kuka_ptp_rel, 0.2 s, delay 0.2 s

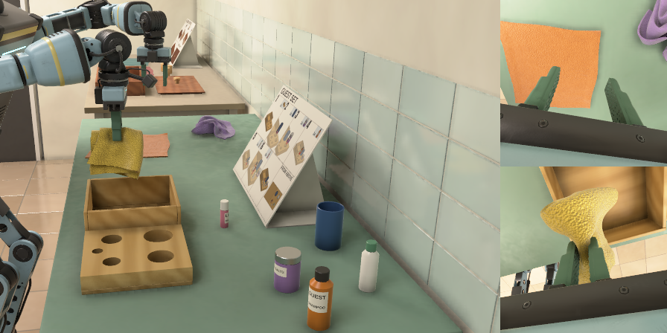R joints 115 56 -78 87 90 -102 22, 543 -383 1010, 0 1 -100, 15 -99 -1, 13. L joints 135 51 -106 98 -78 88 -46, 520 300 1006, 0 0 -100, 100 -1 0, 60. Torso joints 418. Base. Camera 862 -1698 1391, 0 95 -33, 100 1 2

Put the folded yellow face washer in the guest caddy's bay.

R: PTP_REL {A1 0.43, A2 -1.84, A3 0.26, A4 -10.50, A5 -2.11, A6 0.15, A7 -9.50}
R: GRIP(7.1)
